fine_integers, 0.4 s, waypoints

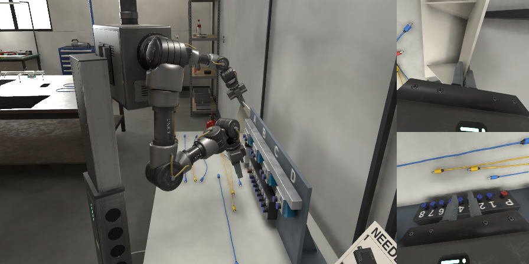R 364 -284 131, 24 -11 -97, 42 91 0, 24. L 783 203 238, 45 -22 -87, 78 -38 50, 3. Base. Camera -331 -1111 731, 48 80 -37, 85 -52 0
36386,-28419,13105,6211,28150,-837,2412,78342,20299,23771,22632,14209,3743,282,0,0,0

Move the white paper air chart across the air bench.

36341,-28392,13127,6210,28146,-832,2412,78677,19999,23283,22595,14280,3756,32,3,0,0
